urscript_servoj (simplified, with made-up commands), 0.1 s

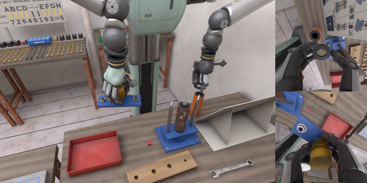R joints 124 45 -130 118 -70 16 -145, 454 -275 338, -7 -4 -100, 51 -86 0, 37, tips 0 -30 145, 23 9 147, 0 25 146, -23 16 147. L joints 102 35 -118 131 -68 -6 -14, 375 149 249, 0 0 -100, 96 -28 0, 49, tips 0 35 144, 23 -18 146, 0 -32 146, -23 -24 147. Torso joints 855. Base. Camera 927 -318 734, -76 19 -62, 26 96 -3
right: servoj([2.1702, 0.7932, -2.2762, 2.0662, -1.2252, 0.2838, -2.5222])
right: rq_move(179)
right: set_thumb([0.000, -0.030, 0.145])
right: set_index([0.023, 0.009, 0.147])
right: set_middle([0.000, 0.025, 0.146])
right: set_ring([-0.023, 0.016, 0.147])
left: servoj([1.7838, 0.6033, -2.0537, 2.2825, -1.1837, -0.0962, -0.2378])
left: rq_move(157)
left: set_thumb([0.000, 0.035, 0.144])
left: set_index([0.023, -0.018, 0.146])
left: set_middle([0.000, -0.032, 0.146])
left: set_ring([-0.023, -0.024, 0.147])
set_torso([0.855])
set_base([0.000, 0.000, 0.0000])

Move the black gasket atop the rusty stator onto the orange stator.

right: servoj([2.1789, 0.7922, -2.2719, 2.0645, -1.2341, 0.3002, -2.5244])
right: rq_move(209)
right: set_thumb([0.000, -0.009, 0.138])
right: set_index([0.023, -0.001, 0.144])
right: set_middle([0.000, 0.012, 0.142])
right: set_ring([-0.023, 0.004, 0.142])
left: servoj([1.7205, 0.6602, -2.1420, 2.3059, -1.1303, -0.2222, -0.2938])
left: rq_move(187)
left: set_thumb([0.000, 0.026, 0.143])
left: set_index([0.023, -0.015, 0.145])
left: set_middle([0.000, -0.029, 0.146])
left: set_ring([-0.023, -0.018, 0.145])
set_base([0.000, 0.000, 0.0001])
